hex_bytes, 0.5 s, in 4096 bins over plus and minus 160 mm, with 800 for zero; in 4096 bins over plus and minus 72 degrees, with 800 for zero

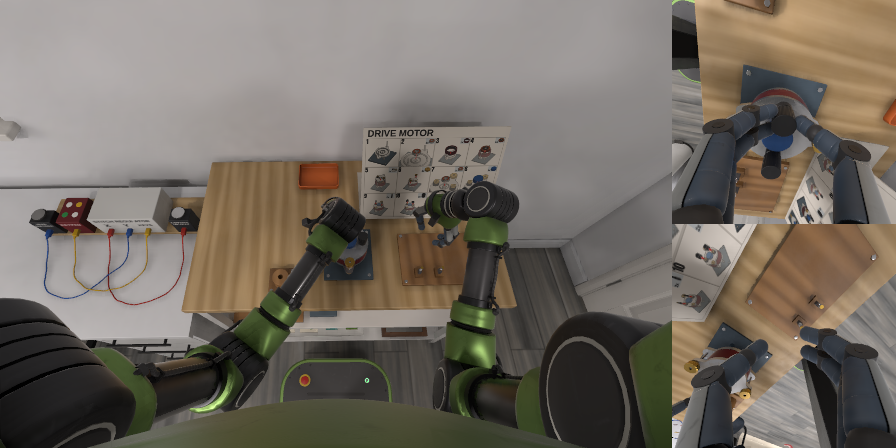R 245 749 372, 0 100 0, 72 0 -70, 35, tips 0 -27 146, 12 26 147, -12 26 147. L -2 809 389, -2 100 1, -15 -1 99, 18, tips 0 20 145, 12 -15 146, -12 -17 146. Base. Head 0 62. Camera 1803, 0 88 47, 100 0 0

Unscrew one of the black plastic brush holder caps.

800800800800800800B808008008008008008008008008007FC8067F57FE801453F91800800800800800800800800800800800800800800
